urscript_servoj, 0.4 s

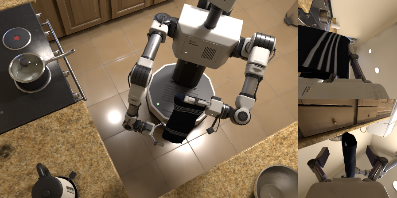R joints 101 1 78 -88 89 22, 608 -37 837, 5 100 1, -100 5 0, 96. L joints 150 -7 82 97 -89 -12, 590 -21 1292, 0 -100 0, 17 0 99, 2. Torso joints 561. Camera 1111 -108 2317, -42 -6 -91, -29 95 8
servoj([1.7639, 0.0117, 1.3639, -1.5384, 1.5612, 0.3926]) # right
rq_move(0) # right
servoj([2.6220, -0.1135, 1.4244, 1.6845, -1.5539, -0.2104]) # left
rq_move(250) # left
set_torso([0.561])

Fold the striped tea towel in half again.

servoj([1.8103, -0.0730, 1.6262, -1.1713, 1.5574, 0.1682]) # right
servoj([2.6214, -0.1133, 1.4238, 1.6841, -1.5537, -0.2092]) # left
rq_move(251) # left
